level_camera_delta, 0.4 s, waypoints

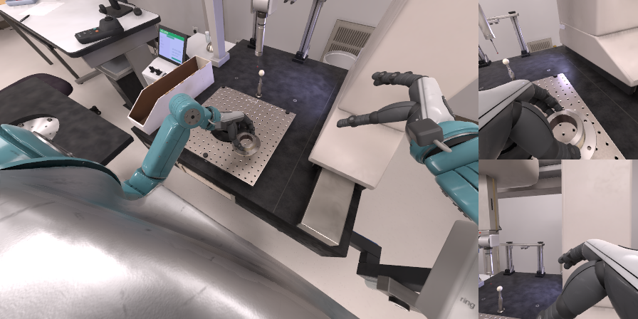R 249 219 267, -39 58 71, 63 -40 67, 96, tips 15 -12 123, 21 106 124, 4 106 125. L 23 434 333, 46 85 -25, -49 0 -87, 59, tips 15 -10 125, 21 -84 125, 3 -84 125. Camera 547, 0 86 50, 100 0 0

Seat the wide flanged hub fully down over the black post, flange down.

R500500500 L461472576501478500485t503467494i499520497m501513498
